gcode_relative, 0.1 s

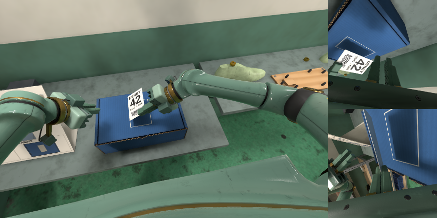R 389 8 191, 0 83 -56, 0 -56 -83, 0. L 416 165 219, 49 -36 -79, 75 64 17, 12. Base. Head -12 57. Camera 97 -14 650, 53 -11 -84, -20 -98 0

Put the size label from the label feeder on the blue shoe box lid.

T1 G91 G1 X-0.3 Y0.6 Z-2.9
T2 G91 G1 X1.4 Y-5.6 Z-2.5 A1.3 B1.2 C-3.2 S8.5
